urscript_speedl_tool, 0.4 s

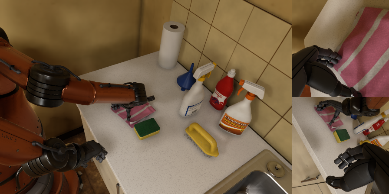R -118 627 307, 0 100 0, 65 0 76, 27, tips 13 19 105, 18 59 105, 3 59 105, -11 59 102. L -38 750 597, 1 99 -11, 59 -9 -80, 74, tips 12 4 105, 17 -83 105, 3 -83 105, -11 -83 102. Camera 768, 6 73 68, 100 -8 0

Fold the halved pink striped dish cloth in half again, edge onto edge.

speedl(in_tool([0.000, 0.000, 0.000, 0.00, 0.00, 0.00]), a=5) # right
rq_move(169) # right
set_thumb([0.000, 0.000, 0.000]) # right
set_index([0.000, 0.000, 0.000]) # right
set_middle([0.000, 0.000, 0.000]) # right
set_ring([0.000, 0.000, 0.000]) # right
speedl(in_tool([-0.002, 0.001, 0.007, -0.01, 0.00, 0.03]), a=5) # left
rq_move(1) # left
set_thumb([0.000, 0.017, -0.003]) # left
set_index([0.003, -0.022, -0.007]) # left
set_middle([0.002, -0.025, -0.001]) # left
set_ring([0.000, -0.015, 0.000]) # left
